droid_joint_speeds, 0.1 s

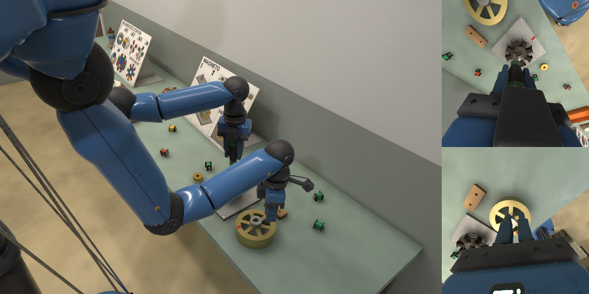R joints 21 11 94 0 -105 -149, 472 -363 113, 0 0 -100, -79 -62 0, 16. L joints -40 45 55 0 -100 -118, 540 -171 204, 0 0 -100, -38 93 0, 30. Torso joints 795. Base. Camera -134 -668 836, 63 51 -59, 64 -77 1

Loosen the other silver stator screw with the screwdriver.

[0.00, 0.00, 0.00, 0.00, 0.00, 0.00, 0.83, 0.02, 0.03, -0.06, 0.00, 0.01, 1.90, 1.00, 0.000, 0.000, 0.000, 0.00]
